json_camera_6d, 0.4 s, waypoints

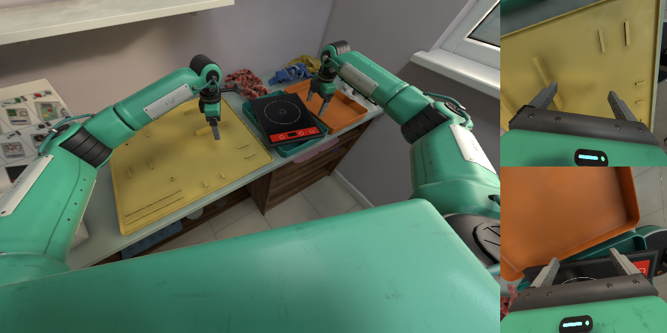R 293 -276 753, -1 55 83, 26 81 -53, 100. L -127 -156 651, 0 56 83, 8 83 -55, 100. Base. Camera 1362, 0 -55 -84
{"right": {"position": [0.293, -0.276, 0.753], "rotation": [0.967, -0.211, 0.145, 0.256, 0.807, -0.532], "gripper": 0.100}, "left": {"position": [-0.127, -0.156, 0.651], "rotation": [0.997, -0.069, 0.044, 0.082, 0.828, -0.555], "gripper": 0.100}, "base": [0.000, 0.000, 0.000]}

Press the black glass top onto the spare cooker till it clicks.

{"right": {"position": [0.293, -0.275, 0.753], "rotation": [0.967, -0.211, 0.145, 0.256, 0.807, -0.532], "gripper": 0.100}, "left": {"position": [-0.013, -0.211, 0.691], "rotation": [0.969, -0.207, 0.138, 0.249, 0.808, -0.534], "gripper": 0.100}, "base": [0.000, 0.000, 0.000]}
